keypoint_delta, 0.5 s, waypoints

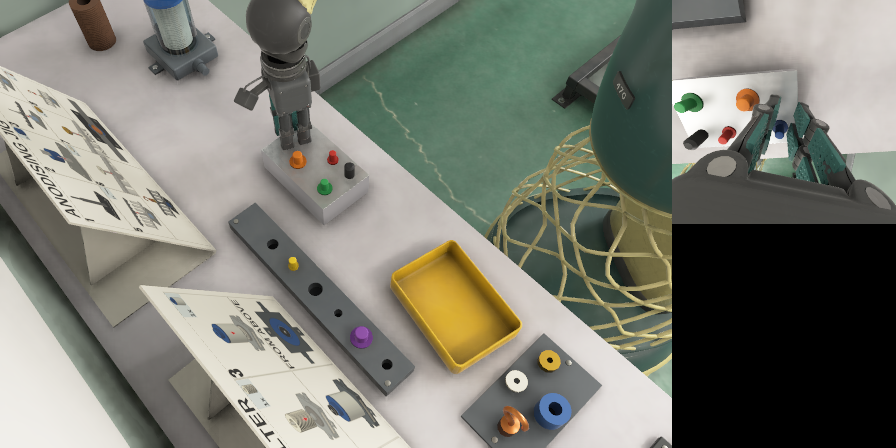R -84 795 648, 0 100 0, -35 0 94, 21. Camera 868, -1 86 51, 100 1 0

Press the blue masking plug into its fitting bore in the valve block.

R501481501498500503501500494
